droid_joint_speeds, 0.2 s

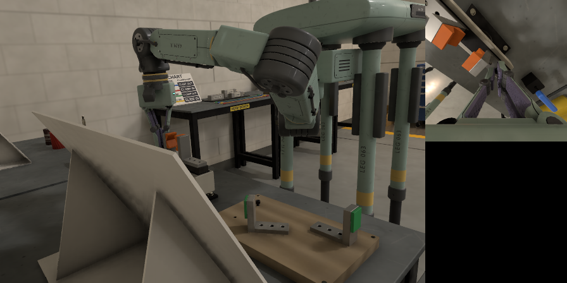R joints -39 113 68 115 59 98 -131, 571 -169 135, 0 0 -100, 73 -68 0, 5. Torso joints 590. Base. Camera 934 523 315, -59 -77 -24, -78 62 -7

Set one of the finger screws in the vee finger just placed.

[0.00, -0.01, 0.02, 0.02, 0.02, -0.02, -0.01, 1.00, 0.000, 0.000, 0.000, 0.00]
